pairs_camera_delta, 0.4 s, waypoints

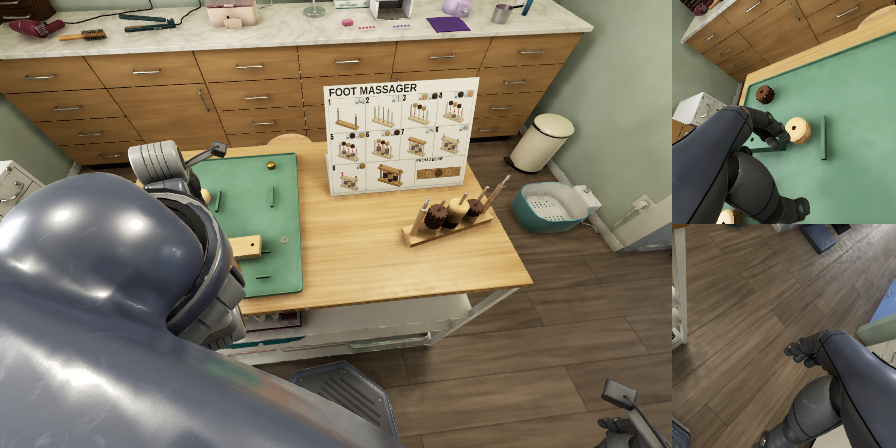R 410 355 433, -19 61 76, 91 -17 37, 96, tips 15 -12 123, 21 106 124, 4 106 125, -13 107 122, -28 104 102. L -348 -68 679, 1 57 82, 57 67 -47, 64, tips 15 -7 124, 24 -86 125, 6 -86 125, -10 -40 66, -22 -39 60. Base. Head 33 56. Camera 1496, 0 -56 -83

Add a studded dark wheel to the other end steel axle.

R: position x=+0 y=+0 z=+0 | L: position x=-135 y=+55 z=+23 rotation rx=+0.0 ry=-6.4 rz=-8.8 grip=+1 thumb thumb_x=+0 thumb_y=+1 thumb_z=+0 index index_x=+0 index_y=+0 index_z=+0 middle middle_x=+0 middle_y=-1 middle_z=+1 ring ring_x=+0 ring_y=+0 ring_z=-1 little little_x=+0 little_y=+0 little_z=+0 | base forward=+0 left=+0 turn_left=+0.0 | head pan=-0.1 tilt=+0.0
